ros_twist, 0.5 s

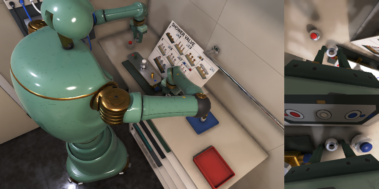R 469 -215 814, 0 0 -100, 0 -100 0, 58. L 592 182 923, -1 0 -100, 0 -100 0, 39. Base. Camera -110 -510 1762, 42 36 -84, 71 -70 6

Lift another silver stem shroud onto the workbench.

right_twist: {linear: {x: 0.000, y: 0.000, z: 0.000}, angular: {x: 0.00, y: 0.00, z: 0.00}}
right_gripper: {position: 0.058}
left_twist: {linear: {x: 0.014, y: 0.010, z: -0.117}, angular: {x: 0.00, y: 0.00, z: 0.00}}
left_gripper: {position: 0.000}
cmd_vel: {linear: {x: 0.000, y: 0.000}, angular: {z: 0.000}}
